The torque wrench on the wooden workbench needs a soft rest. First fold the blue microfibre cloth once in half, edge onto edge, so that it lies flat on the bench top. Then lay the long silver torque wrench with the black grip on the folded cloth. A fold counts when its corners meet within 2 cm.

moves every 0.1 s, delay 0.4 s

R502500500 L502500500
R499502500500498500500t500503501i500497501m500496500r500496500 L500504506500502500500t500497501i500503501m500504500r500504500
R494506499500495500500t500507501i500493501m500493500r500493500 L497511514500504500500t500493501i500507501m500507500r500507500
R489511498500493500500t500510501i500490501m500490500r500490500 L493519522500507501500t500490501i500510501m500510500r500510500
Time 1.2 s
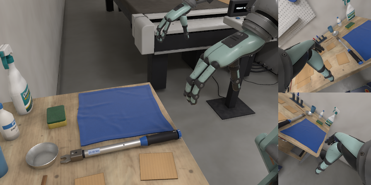C533 R534579472501600499403500476096t515488623i521606624m504606625r487607622e637531510 L538564352499600500597501524096t515512623i521394624m504394625r487393622e581524278

R486514497500491501500t500511500i500490500m500489500r500490500 L490525527500508501500t500489500i500510500m500511500r500510500
R485515497500490501500t500510500i500490500m500489500r500489500 L489527530500509500500t500490500i500510500m500511500r500511500
R485515496500490501500t500511500i500490500m500489500r500489500 L490527531500510500500t500489500i500510500m500511500r500511500
R485515496500490501500t500511500i500489500m500489500r500489500 L491527530501510501500t500489500i500511500m500511500r500511500
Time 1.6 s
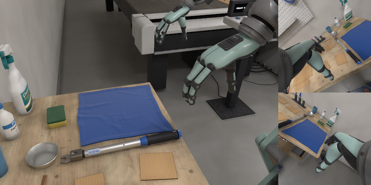C533 R532581471501600499404501471093t515493624i521600626m504601625r488601622e635532511 L536567355499600500598501520092t515507624i521400626m504399625r488399622e580525280

R485515496500490501500t500511500i500489500m500489500r500489500 L491528530501510501500t500489500i500511500m500511500r500511500e489521519
R485515496500490501500t500511500i500489500m500489500r500489500 L490528530501509501500t500489500i500511500m500511500r500511500e490521520
R485515496500490500500t500501500i500497500m500497500r500494500 L490527530501509501500t500495500i500502500m500501500r500505500e491521520
R485515496500490500500t500509499i500495499m500497499r500495500 L490527530500510501500t501484498i500508499m500504499r500504500
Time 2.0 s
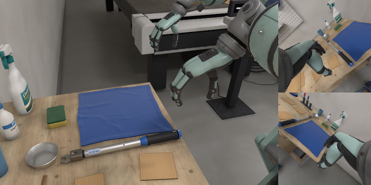C533 R525588469500600499409499458066t515506624i521587626m504587625r488587622e627536512 L531579368499600499600501506066t515494624i521413626m504413625r488412622e574532288

R485515496500490501500t500499500i500498500m500498500r500499500 L490527530500510501500t500501500i500502500m500502500
R483518495500488501500t500503500i500496500m500495500r500497500 L491527528501510501500t499500500m500504500
R480521494499485501500t500501500i500499500m500500501 L492524525501510501500e495532517
R480523494499484501500t501517497i500492498m500497499 L493523522501509501500t500501500e496533514
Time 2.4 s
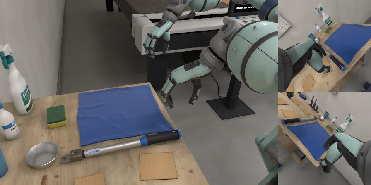C533 R517595467500600499417499444047t515515624i521577626m504577625r488576622e617541513 L526592381498600500600502492045t515483624i521423626m504422625r488423622e570540297

R482524495500485501500t500501500i500499500m500498500e471525493 L494524519501508501500e499531513
R487529496500487501500t500501500i500499500m500498500e464528488 L496529515500507501500e500538510
R490530498500490501500t499494501i500503501 L498530511500506501500e502535508
R496533498500492501500 L501534506500505500500e504534502
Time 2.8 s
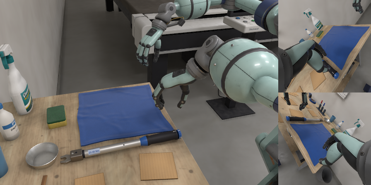C533 R509603465499600497430498429039t515519624i521573625m504574625r488573622e606547512 L521603393497600500597503477040t515481624i521426626m504426625r488425622e567549306

R499525500500494501500 L501524503501505500500e504529501
R501516500500496500500 L502516500e504523499
R502507500 L502507499500501501500e503513498
R502500501 L502500500500501501500
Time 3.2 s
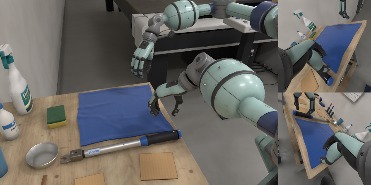C533 R503618463499600497444496417035t515522624i521572625m504572625r488573622e594557508 L518618399497600501594503466040t515481624i521426626m504426625r488425622e568565311

R502499501501500501500
R502499501
hold
hold
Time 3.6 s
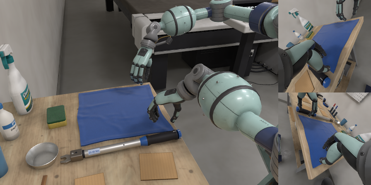C533 R502623463499600496448496415036t515522624i521572625m504572625r488573622e593558508 L518622399496600501593504463040t515481624i521426626m504426625r488425622e569571310

hold
R502498500 L503498500
hold
hold
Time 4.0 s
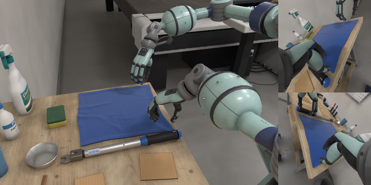C533 R503623463498600497448497415036t515522624i521572625m504572625r488573622e593558508 L518622399496600501593504463040t515481624i521426626m504426625r488425622e569571310

hold
R502501501 L501501500
R503508500 L501508499
R503515500 L502515499
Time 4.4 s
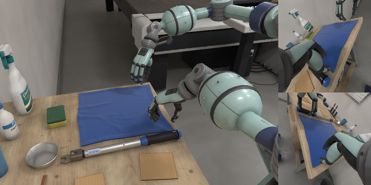C533 R503622463498600497448497415036t515522624i521572625m504572625r488573622e593558508 L519622399496600501593504463040t515481624i521426626m504426625r488425622e569571310

R503518500 L502518500
R503517501 L501517500
R502513501 L501514500
R502510500 L501511500
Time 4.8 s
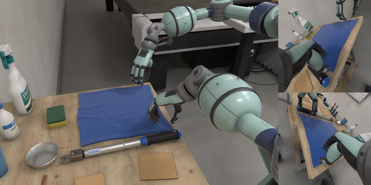C533 R503625463498600497448497415036t515522624i521572625m504572625r488573622e593558508 L519625398497600501593504463040t515481624i521426626m504426625r488425622e569572310

R502506500 L502506500
R502504500 L502506500
R501503500 L502505500t500499501
R501504500 L502504500
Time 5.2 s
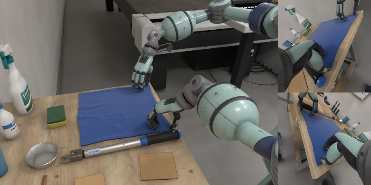C533 R503631463498600497448497415036t515522624i521572625m504572625r488573622e592560507 L518631398496600501593504463040t515481624i521426626m504426625r488425622e570576310

Rt501500501 L502503500
hold
L501504500
R501504501 Lt501501500
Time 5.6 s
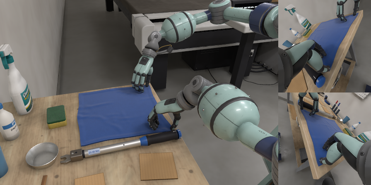C533 R503633463498600497447497415036t514521624i521572625m504572625r488573622e592561507 L518631398496600501593504463040t515481624i521425626m504426625r488425622e570577311

Rt501500500 Li500501500
hold
R501504500t501503500i500499500m500498500r500498500 Lt500498500i500503500m500502500r500502500
R501503499t500505500i500496500m500495500r500495500 L500503500t500495500i500506500m500505500r500505500
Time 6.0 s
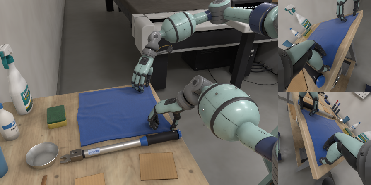C533 R503633463498600498447497415036t514521625i521572625m504572625r488573622e592561507 L519631398496600501593504463039t515480625i521425626m504426625r488425622e570577311

R500503498r500495500 L499503501r500505500
R499503498t500506500i500495500m500495500r500495500 L498503501t500495500i500506500m500505500r500505500
R499503498499500500500t501506500i500495500m500495500r500495500 L497503501t500495500i500506500m500505500r500505500
R499503498i500495500m500495500r500495500 L497503502t500495500i500507500m500505500r500505500
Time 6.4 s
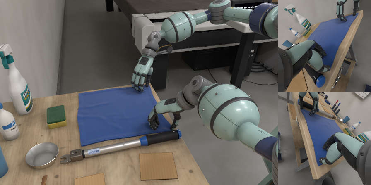C533 R503633463498600498447497415035t515522625i521572625m504572625r488572622e592561507 L518631398497600501593504463038t515480624i521427626m504427625r488426622e570577311

R499503497t501506500i500495500m500495500r500495500 L497503502t501494500i500507500m500505500r500505500
R499503497t500506500i500495500m500494500r500495500 L498503501t501494499i500507499m500505500r500505500
R499503498t500506500i500495500m500495500r500495500 L498503501t501494499i500508499m500505500r500505500
R499503498t500507500i500495500m500494500r500495500 L498503502t500495500i500507499m500505500r500505500
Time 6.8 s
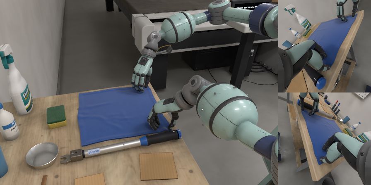C533 R503633462498600497448497415025t514526625i521566625m504565626r488565622e591561507 L517631399496600501593504463028t514476625i521433626m504433625r488433622e570577311

R499503498t500507500i500495500m500494500r500495500 L498503502i500506500m500505500r500505500
R499503498t501508499i500494500m500494500r500495500 L498503501t500496500i500506499m500504500r500505500
R500503498t501508499i500494500m500494499r500495500 L498503501t501494500i500506500m500504500r500505500
R500503498t501508499i500494499m500494499r500494500 L498503501i500506500m500505500r500505500
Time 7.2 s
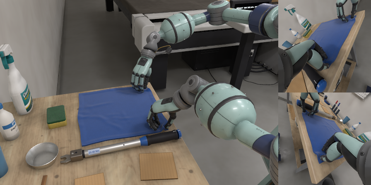C533 R502633461498600497447497415014t515531625i521560626m504559626r488559622e590562506 L516631399496600502593504463016t515471624i521441626m504439625r488439622e570577312

R500503498t500503499i500493499m500493499r500494500 L499503501t500494500i500506499m500504500r500505500
Ri500493498m500493499r500495500 Li500506498m500505500r500505500
Rt501505499m500496499 Lt500497499m500505500r500506500
Rt501513497i499496498m500497498 Lm500505500
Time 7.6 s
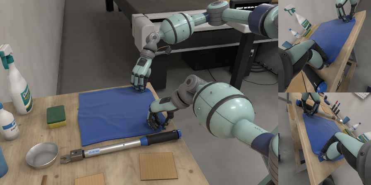C533 R501633460498600497447497415004t515536625i521555626m504554626r488553622e590562506 L514631400496600501593504463007t515468625i521447626m504445625r488445622e570576313

R501503501t502518495i499495498m501496497 Lt501492498i499502499m500501499
Rt502521493i499493497 Lt501486497i499504499m500501499
Lt502481495i499507497m500502498
Rm500494497 Lt502481494i499508497
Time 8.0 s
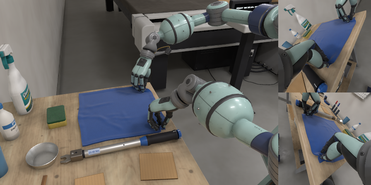C533 R501632459498600497447496415002t514533626i522550625m504551627r488547622e589563506 L514631400496600502593504463002t514468625i521453625m504449626r487451622e570576314

Rt502518494
R501498500500502500500 L501498500
R501491500500504500500 L501491499
R500481500500507500500 L501481499
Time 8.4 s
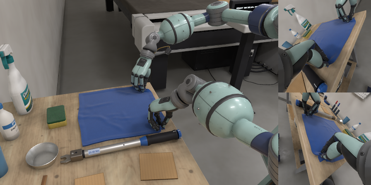C533 R501633459498600497447496415000t515537625i521551625m504552626r488547622e589563506 L514631400496600501593504463000t514465625i521451625m504449625r488453622e570576314

R500471500500510500500 L502471499
R501469500500512500500 L504469498500501501500
R501472499500514500500 L504473498
R499474500500516500500 L503475498500501501500e498488496
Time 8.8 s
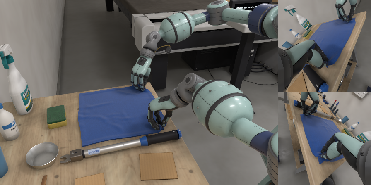C533 R501630459498600497444497417000t515538625i521551625m503552626r488547622e590562506 L514629400497600501593504463000t514465625i521451625m504449625r488453622e570576314

R498475499499516500500 L503475498e498487496
R499475499499516500500 L503475498501500501500e498487496
R500475499500515500500 L503476498e499490496
R500477499500513500500 L503478498500501501500
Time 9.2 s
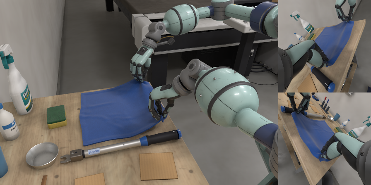C533 R500618458498600498429497429000t514538625i521551625m503552626r488547622e594557508 L515617399495600502592505462000t514465625i521451625m504449625r488453622e568570312

R500483500500511500500 L503482498
R500490500500507500500 L502490499
hold
R501499500
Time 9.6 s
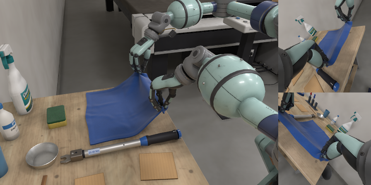C533 R499608458498600498415497447000t514538625i521551625m503552627r488547622e596555509 L515607398494600503592507462000t514465625i521451625m504449625r488453622e568564309

L502499500
hold
hold
hold
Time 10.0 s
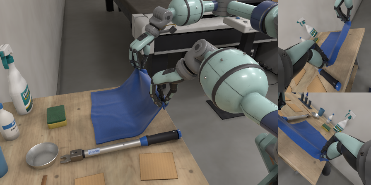C533 R499604457498600498411498455000t514538625i521551625m503552627r488547622e596554509 L515603398493600503592507461000t514465625i521451625m504449625r488453622e567562309

R503500501
hold
hold
hold
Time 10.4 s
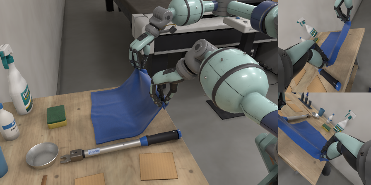C533 R499604457498600498411497455000t514538625i521551625m503552627r488547622e596554509 L515603398493600503592507461000t514465625i521451625m504449625r488453622e567562309

R495500499500505500500 L495500498501500501500
R487501497500510500500 L488501496501501501500
R481501496500514500500 L482502494501501502500
R478502495500517500500 L479502493501501502500
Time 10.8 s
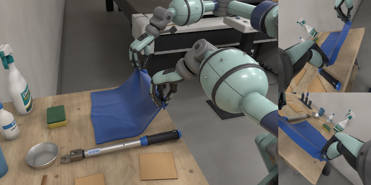C533 R499604458498600498411497455000t514538625i521551625m503552627r488547622e597554509 L515603398493600503592507461000t514465625i521451625m504449625r488453622e567562309

R478503495501518500500 L479504493501502502500
R478504495501517500500 L479506493501502502500
R478508495500517500500 L479509492501501502500
R478512495500518500500 L478512492501501503500
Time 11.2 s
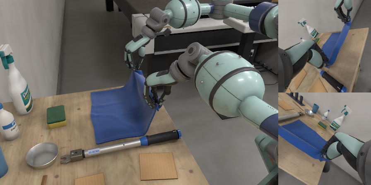C533 R493605456499600498405498469000t513539625i521551625m503553627r488547622e592556507 L509604396491600504591510460000t514464625i521451625m504449625r488453622e568562308

R477516495501518500500 L478516493501502503500e501509506
R477520495501517500500e465517471 L479520493501502502500
R477522495500517500500 L479522492501501502500
R478522495500517501500 L480523492501501503500t502484495
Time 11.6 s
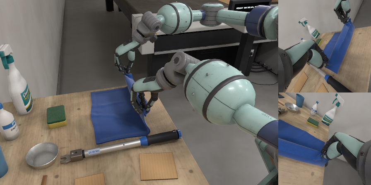C533 R482608454499600499400499495000t513539625i521550625m503553627r488547622e582562502 L498607393489599506590513458000t514464625i521451625m504449625r488453622e568565308

R478522495501517501500 L480523492501502503500
R477521495501516500500 L479521492
R475518494500515500500 L478518491500501502500
R474515494500514500500 L477514491500501502500
